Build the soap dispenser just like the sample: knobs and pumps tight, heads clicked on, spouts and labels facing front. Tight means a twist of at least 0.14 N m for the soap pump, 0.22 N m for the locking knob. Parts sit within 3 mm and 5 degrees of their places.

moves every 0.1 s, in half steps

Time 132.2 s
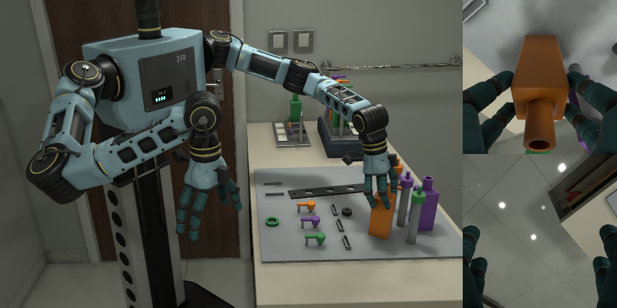C525 R484620429500600500565500576112t519434631i519566631m481566631r481434631e413593430 L595652490521597486556500583046t518531631i519469631m481469631r481531631e549588567

Lt500480494i500529491m500528491r500471491
Lt500477493i500533488m500533488r500466488
hold
Lt500479494i500533488r500468488
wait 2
L497480503
L496458505
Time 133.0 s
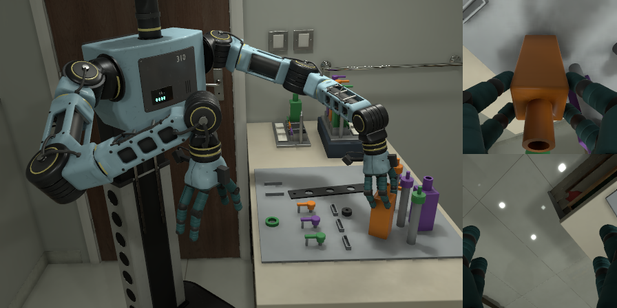C525 R485620429500600500565500576112t519434631i519566631m481566631r481434631e413593430 L595652491521597486556500583044t518530630i519470631m481470631r481530631e549588567

L494428510500498500500
L488412519500494500500
L472422543500482500500
L457446569500468500500
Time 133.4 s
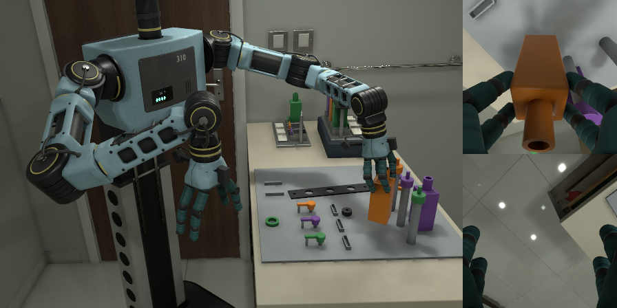C525 R485620429500600500565500576112t519434631i519566631m481566631r481434631e413593430 L593640493521597486553500585044t518530630i519470631m481470631r481530631e551584572

L446472588500458500500
L442488597500454500500e503494589
L442496602501452503500e498492585
L446498603501452503500
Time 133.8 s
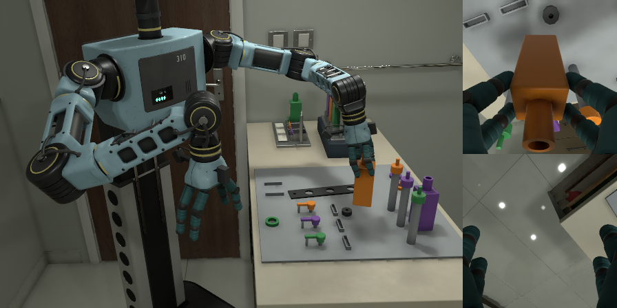C525 R485620429500600500565500576112t519434631i519566631m481566631r481434631e413593430 L585636508525596492530501595044t518530630i519470631m481470631r481530631e552583588

L452498604501452503500
L458496606502452501500
L467496605502452501500
L473496606501452503500
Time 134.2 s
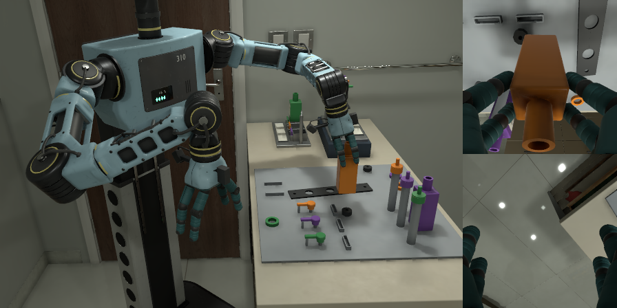C525 R485620429500600500565500576112t519434631i519566631m481566631r481434631e413593430 L578636524526597498506501600044t518530630i519470631m481470631r481530631e550582603

L478498605501452503500
L481496608501452503500
L482498609502452501500
L485496608502452501500
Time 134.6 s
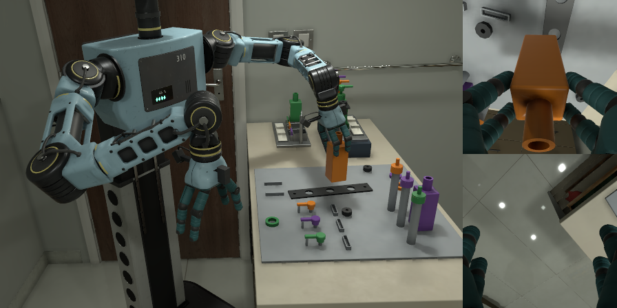C525 R485620429500600500565500576112t519434631i519566631m481566631r481434631e413593430 L575636544525597505475501597044t518530630i519470631m481470631r481530631e545577616

L485498608502452501500
L482498609502452501500
L482498611502450501500
L481498613502452501500
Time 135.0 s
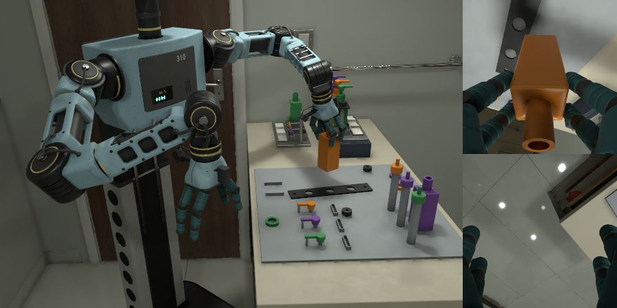C525 R485620429500600500565500576112t519434631i519566631m481566631r481434631e413593430 L573636562522597512450501586044t518530630i519470631m481470631r481530631e537571628

L478496614500452500500
L475494617500452500500e432452557
L470494617500452500500
L469494617501452503500
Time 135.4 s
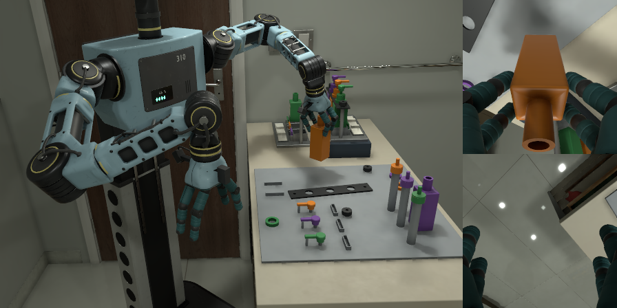C525 R485620429500600500565500576112t519434631i519566631m481566631r481434631e414593430 L570636579519597517430501571044t518530630i519470631m481470631r481530631e526562638

L464496617501452503500
L462494618502452501500
L457496623502452501500
L455498624502454501500
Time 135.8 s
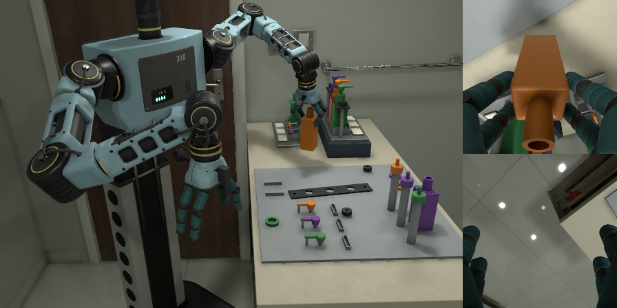C525 R485620429500600500565500576112t519434631i519566631m481566631r481434631e414593430 L563636602512597522411500546044t518530630i519470631m481470631r481530631e511553645

L454500626500454500500
L454500626500454500500e416468512
L457498629502456501500e419474509
L462498633502460501500
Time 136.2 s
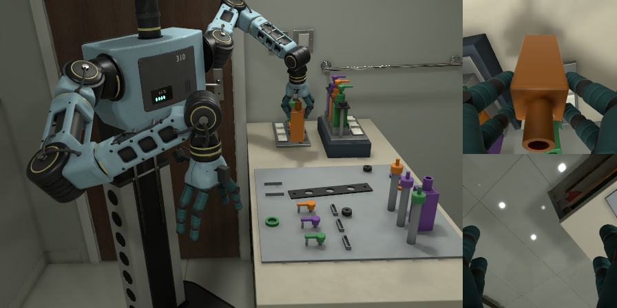C525 R485620429500600500565500576112t519434631i519566631m481566631r481434631e414593430 L556636624505597524402500521044t518530630i519470631m481470631r481530631e496546647

L469498636502468501500
L476498637500474500500
L486496639502484501500
L494496640503490499500e475506503
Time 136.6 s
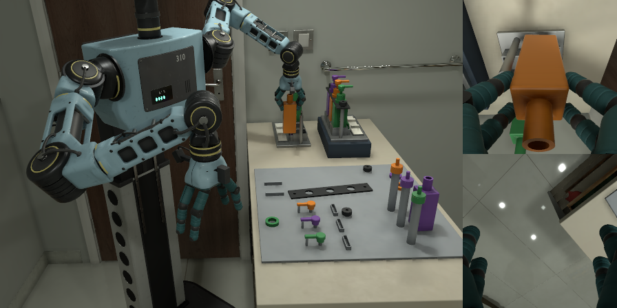C525 R485620429500600500565500576112t519434631i519566631m481566631r481434631e414593430 L552637644501597524400500506044t518530630i519470631m481470631r481530631e487544647

L507496639503494499500e491516505
L520496633e510526508
L548496607
L568500577
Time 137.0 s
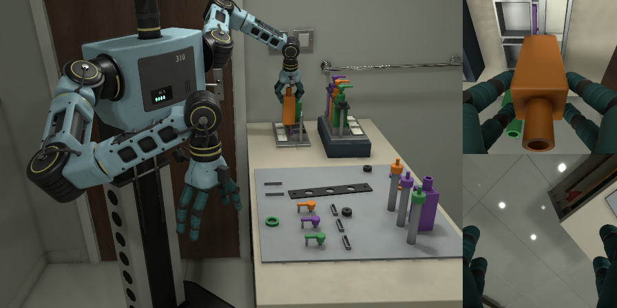C525 R485620429500600500565500576112t519434631i519566631m481566631r481434631e414593430 L555637670500597524400500501043t518529630i519470631m481470631r481529631e488548649

L565512541503500499500
L545524518
L520522504
hold
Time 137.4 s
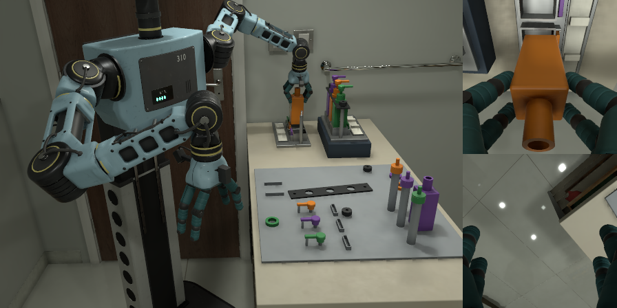C525 R485620429500600500565500576112t519434631i519566631m481566631r481434631e414593430 L564640675500597525400499501043t518529630i519470631m481470631r481529631e496552649

hold
hold
hold
hold
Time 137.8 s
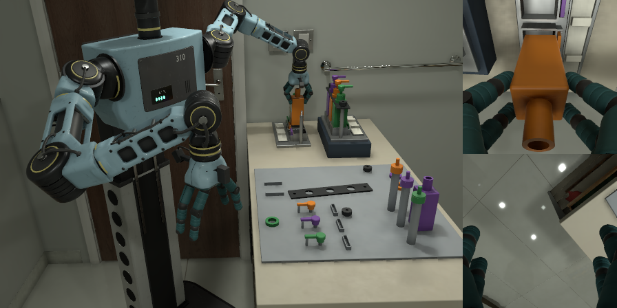C525 R485620429500600500565500576112t519434631i519566631m481566631r481434631e414593430 L564641675500597525400500501043t518529630i519470631m481470631r481529631e497552649

hold
hold
L497494497
hold
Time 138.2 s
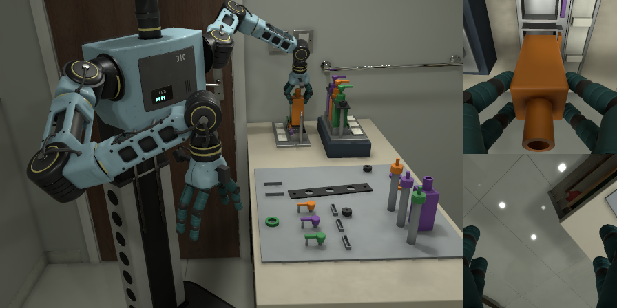C525 R485620429500600500565500576112t519434631i519566631m481566631r481434631e414593430 L565641675500597525400500501043t518529630i519470631m481470631r481529631e497552649

L497496497
hold
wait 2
L498500499
L500502500
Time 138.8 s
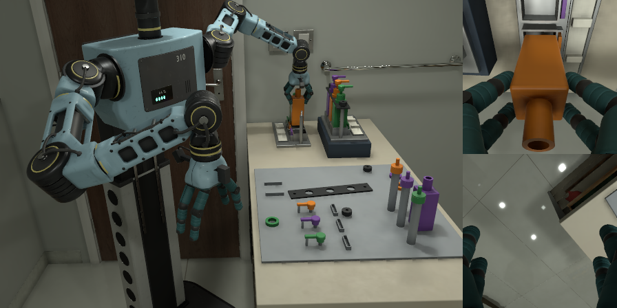C525 R485620429500600500565500576112t519434631i519566631m481566631r481434631e414593430 L565641675500597525400500501043t518529630i519470631m481470631r481529631e497552649

L501504498
hold
L499502497
L498502499
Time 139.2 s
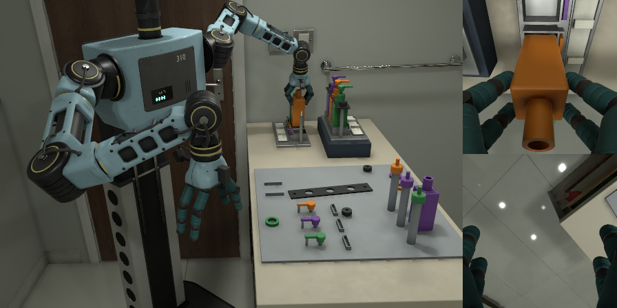C525 R485620429500600500565500576112t519434631i519566631m481566631r481434631e414593430 L565642675500597525400500501043t518529630i519470631m481470631r481529631e498553649

L498502499
L496502499
L496502499
L496502499
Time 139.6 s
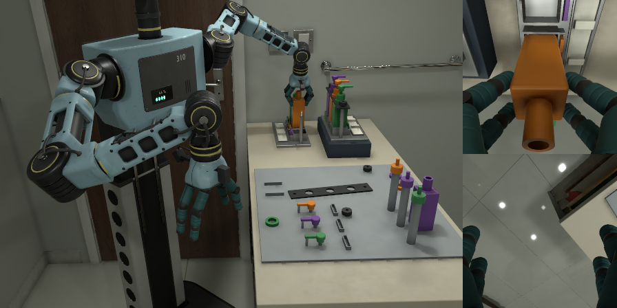C525 R485620429500600500565500576112t519434631i519566631m481566631r481434631e414593430 L565643675500597525400500501043t518529630i519470631m481470631r481529631e498553649

hold
L498502499
L496504499
L498508499
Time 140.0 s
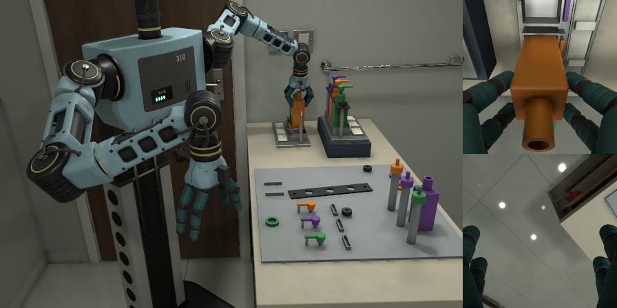C525 R485620429500600500565500576112t519434631i519566631m481566631r481434631e414593430 L565644674500597526400500501043t518529630i519470631m481470631r481529631e499553649

L498508499
L498510499
L496510499
L496512499
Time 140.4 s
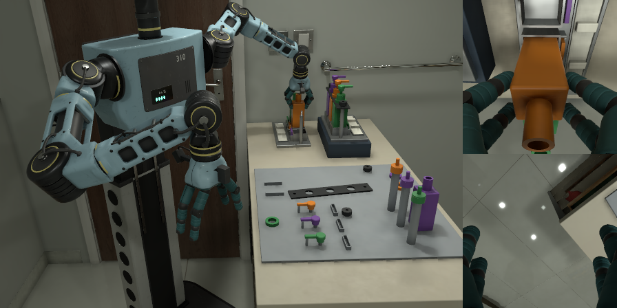C525 R485620429500600500565500576112t519434631i519566631m481566631r481434631e414593430 L565646675500597526400500501043t518529630i519470631m481470631r481529631e500554649

L496512499
L496512499
L496512499
L498510499
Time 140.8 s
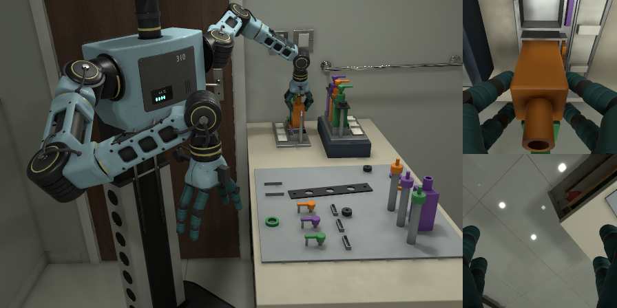C525 R485620429500600500565500576112t519434631i519566631m481566631r481434631e414593430 L565649674500597526400500501043t518529630i519470631m481470631r481529631e501555649

L498508499
L498506499
L496506499
L498506499
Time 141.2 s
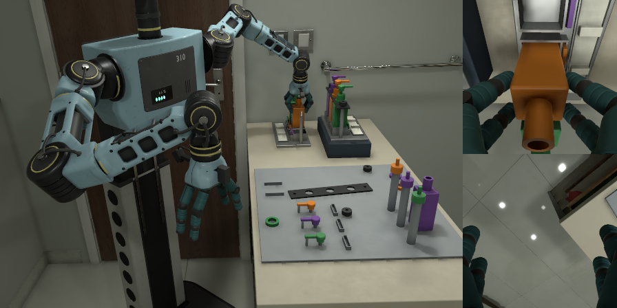C525 R485620429500600500565500576112t519434631i519566631m481566631r481434631e414593430 L565651675500597526400500501043t518530630i519470631m481470631r481529631e502556649

hold
L498496499
hold
hold
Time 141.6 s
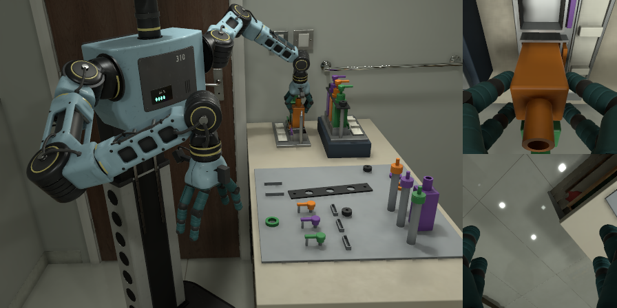C525 R485620429500600500565500576112t519434631i519566631m481566631r481434631e414593430 L565651675500597526400500501043t518530630i519470631m481470631r481529631e502556649

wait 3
Lt500481495i500532489m500531490r500470489
L496500499t500490498i500516496m500516496r500485496
Lt500501500i500499500m500499500r500501500
Lt500502500i500498500m500498500r500502500
L498498499t500504500i500496500m500496500r500504500
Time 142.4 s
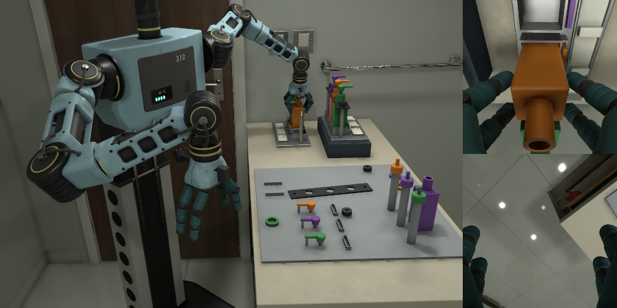C525 R485620429500600500565500576112t519434631i519566631m481566631r481434631e414593430 L565651674500597526400500501048t518532630i519468631m481468631r481532631e502556649

Lt500511500i500489500m500489500r500511500
Lt500512500i500489500m500489500r500512500
Lt500508500i500492500m500492500r500509500
Lt500502500i500497500m500497500r500503500
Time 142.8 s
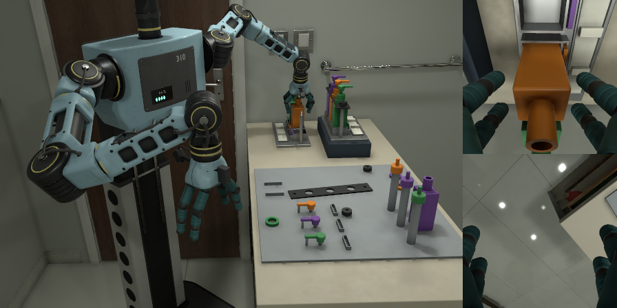C525 R485620429500600500565500576112t519434631i519566631m481566631r481434631e414593430 L565651674500597525400500501069t518543631i519458631m481458631r481543631e502556649

hold
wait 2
L496486500
L496470500
L495448502
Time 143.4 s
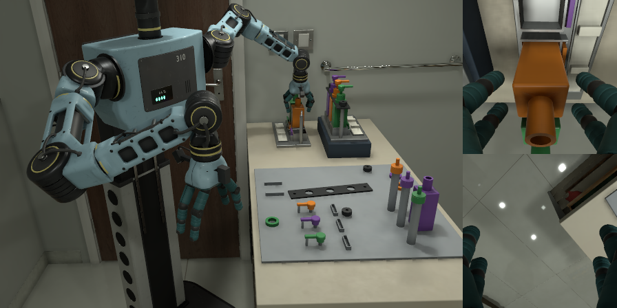C525 R485620429500600500565500576112t519434631i519566631m481566631r481434631e414593430 L565649674500597526400500501068t518542631i519458631m481458631r481542631e501555649

L497430501500502500500
L500412494500504500500
L504404480500508500500
L506424447500516500500
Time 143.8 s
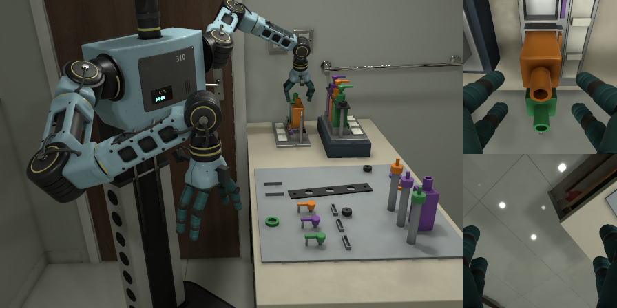C525 R485620429500600500565500576112t519434631i519566631m481566631r481434631e414593430 L565636674501597526400500503068t518542631i519458631m481458631r481542631e496550649

L507454412498526499500
L507482391496532500500
L509494381493536501500
L508498376490536503500
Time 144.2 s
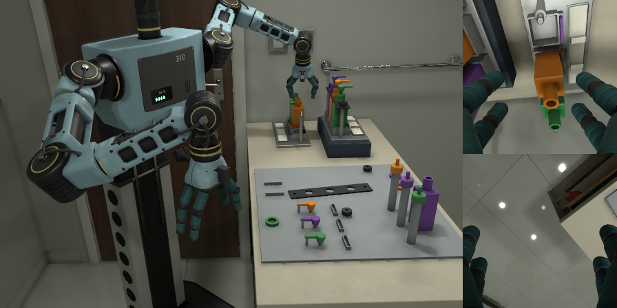C525 R485620429500600500565500576112t519434631i519566631m481566631r481434631e414593430 L567630658505597524402500520068t518542631i519458631m481458631r481542631e494547648

L510498373490538504500e513508501
L509498374490538504500
L511498375490538504500
L512496378490540504500
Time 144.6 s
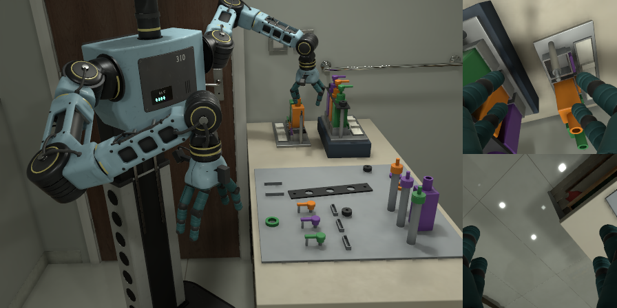C525 R485620429500600500565500576112t519434631i519566631m481566631r481434631e414593430 L569630636507598518409499541068t518542631i519458631m481458631r481542631e497548648

L514496379490540504500
L515496381490540504500
L517496382490540504500
L517496382491540507500
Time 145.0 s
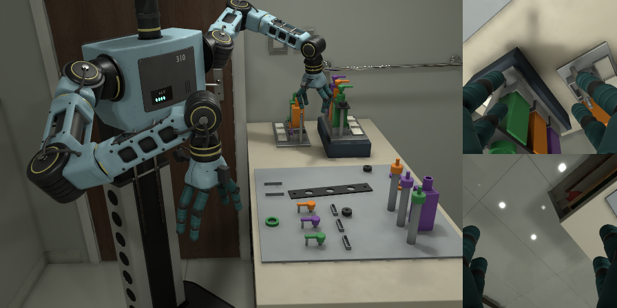C525 R485620429500600500565500576112t519434631i519566631m481566631r481434631e414593430 L572630616508599511421499561068t518542631i519458631m481458631r481542631e505551647

L519496383491540507500
L521498383491542507500
L524498387491540507500
L522496397493538508500
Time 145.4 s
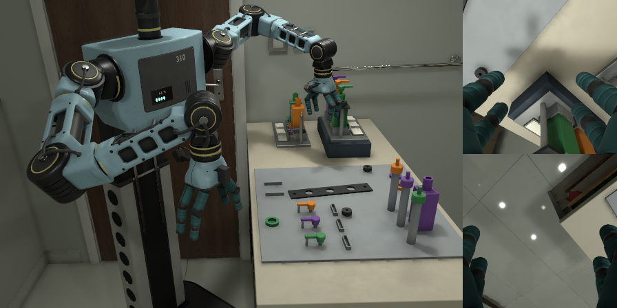C525 R485620429500600500565500576112t519434631i519566631m481566631r481434631e414593430 L575629598505600505435499576068t518542631i519458631m481458631r481542631e517556643

L517496410493532506500
L511496429493524506500
L506498447493518506500
L502498468
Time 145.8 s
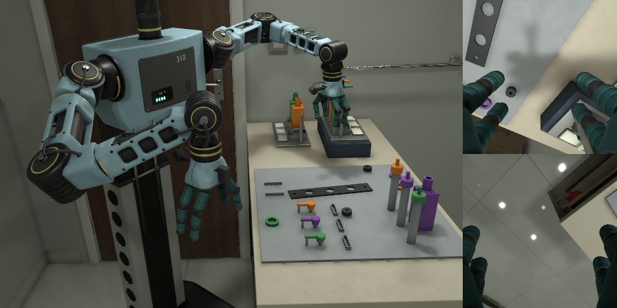C525 R485620429500600500565500576112t519434631i519566631m481566631r481434631e414593430 L579629582501600501451500587068t518542631i519458631m481458631r481542631e526562638

hold
hold
hold
L498500499500500500500
hold
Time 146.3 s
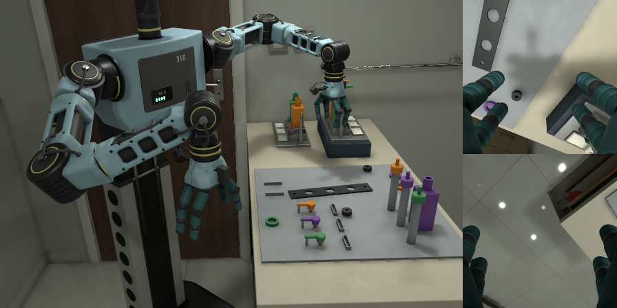C525 R485620429500600500565500576112t519434631i519566631m481566631r481434631e414593430 L579629581500600499452500588068t518542631i519458631m481458631r481542631e527562637

hold
L497498501
hold
hold
L497498503
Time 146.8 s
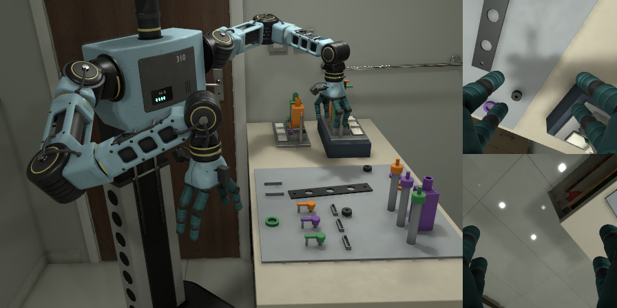C525 R485620429500600500565500576112t519434631i519566631m481566631r481434631e414593430 L579629581500600500452500588068t518542631i519458631m481458631r481542631e528562637

hold
hold
hold
B500500499
B500500492
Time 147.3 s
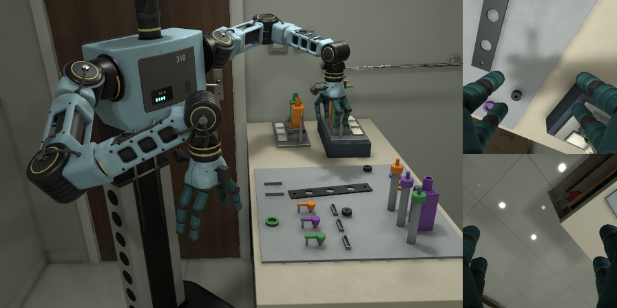C525 R484620429500600500566500575112t519434631i519566631m481566631r481434631e414593430 L579629581500600500453500588068t518542631i519458631m481458631r481542631e527562637

B501501479
B502502464
B503503450
B504503439
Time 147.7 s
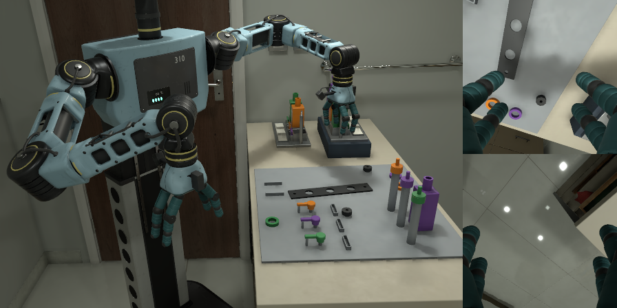C525 R474620425500600500572500569112t519434631i519566631m481566631r481434631e403593432 L582629567499600500461500592068t518542631i519458631m481458631r481542631e537562628

B504503432
B504503428
B504503427
B504503430
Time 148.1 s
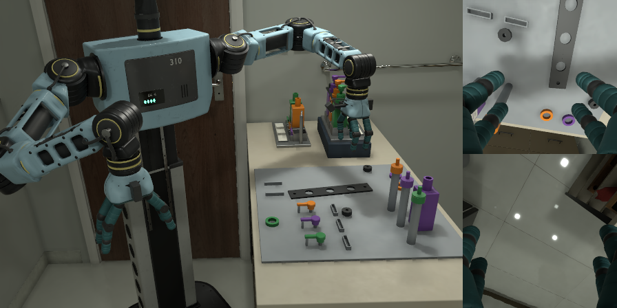C525 R446620418500600500587500550112t519434631i519566631m481566631r481434631e382593441 L585629531499600500484500599068t518542631i519458631m481458631r481542631e553562604

B504503437
B503502447
B503502460
B502501474
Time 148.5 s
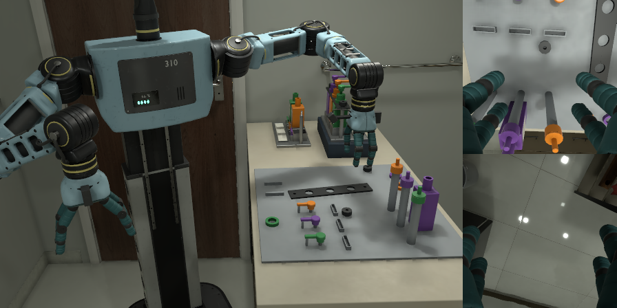C525 R429620418500600500592500538112t519434631i519566631m481566631r481434631e367593451 L582629511499600500497500600068t518542631i519458631m481458631r481542631e562562584

B501501488
hold
hold
hold
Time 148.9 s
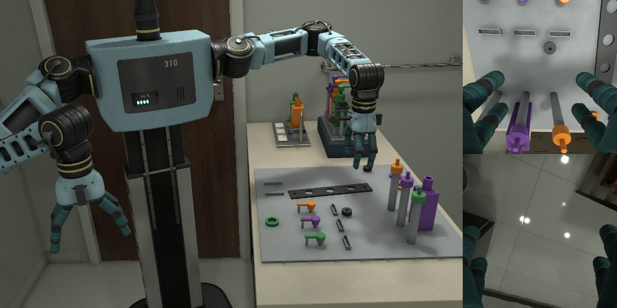C525 R427620418500600500593500536112t519434631i519566631m481566631r481434631e365593452 L582629508499600500499500600068t518542631i519458631m481458631r481542631e563562582

hold
hold
L510498497
L523498496
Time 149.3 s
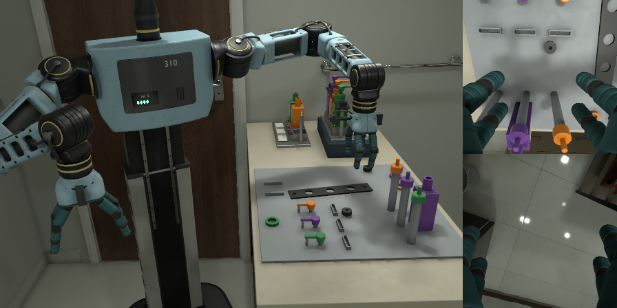C525 R427620418500600500593500536112t519434631i519566631m481566631r481434631e365593452 L582629508499600500499500600068t518542631i519458631m481458631r481542631e563562581

L543498494
L558498489
L569498484
L576500481
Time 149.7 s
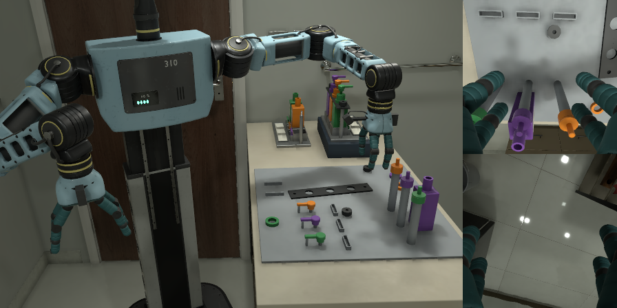C525 R427620418500600500593500536112t519434631i519566631m481566631r481434631e365593452 L593629505499600500499500600068t518542631i519458631m481458631r481542631e565565577

L579500480
L581500481
L581500481
L584498479
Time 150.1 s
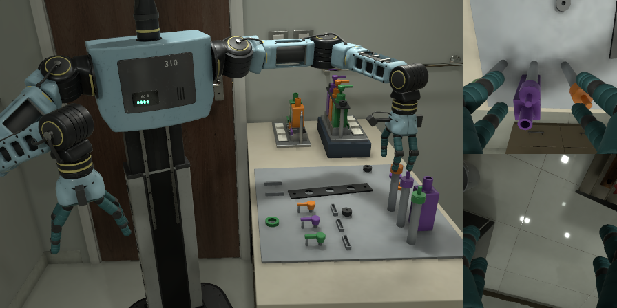C525 R427620418500600500593500536112t519434631i519566631m481566631r481434631e365593452 L607629502498600500499500600068t518542631i519458631m481458631r481542631e567570569

L582498479
L580496478
L577504479
L569514482500498496500
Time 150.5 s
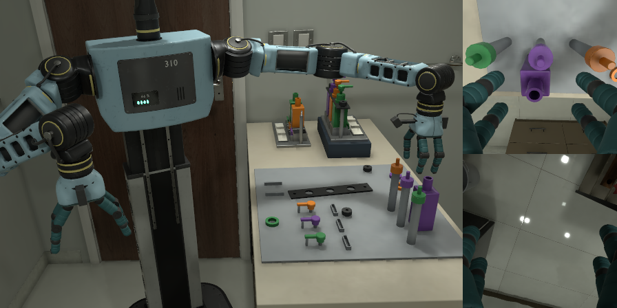C525 R427620418500600500593500536112t519434631i519566631m481566631r481434631e365593452 L621630498498600500499500600068t518542631i519458631m481458631r481542631e569575556

L548536487
L526552495
L509554499
L502544501
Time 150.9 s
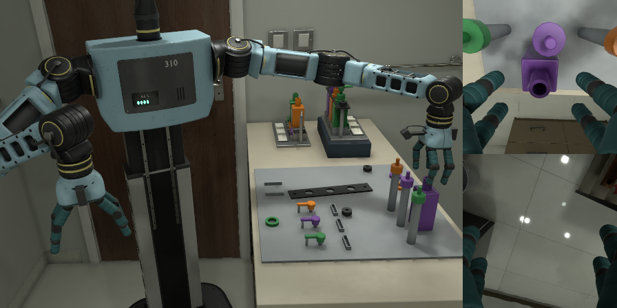C525 R427620418500600500593500536112t519434631i519566631m481566631r481434631e365593452 L626638496499600500499500600068t518542631i519458631m481458631r481542631e568578547

L497528501
hold
L496502500500500500500
L497498501
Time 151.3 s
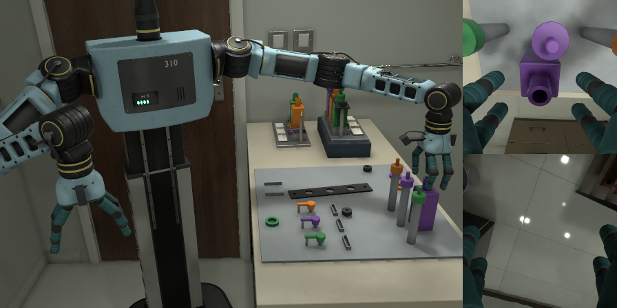C525 R427620418500600500593500536112t519434631i519566631m481566631r481434631e365593452 L626641496499600500499500600068t518542631i519458631m481458631r481542631e568579547

hold
hold
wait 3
L494498498
hold
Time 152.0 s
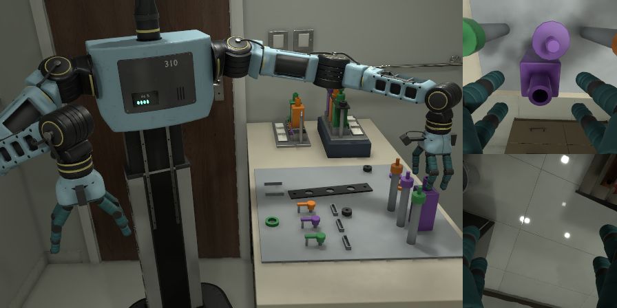C525 R427620418500600500593500536112t519434631i519566631m481566631r481434631e365593452 L626641496499600500499500600068t518542631i519458631m481458631r481542631e568579546

hold
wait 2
L497500503t500497500i500504500m500504500r500496500
L497504503t500490500i500513499m500513499r500486499
L497508503t500496500i500506500m500506500r500494500
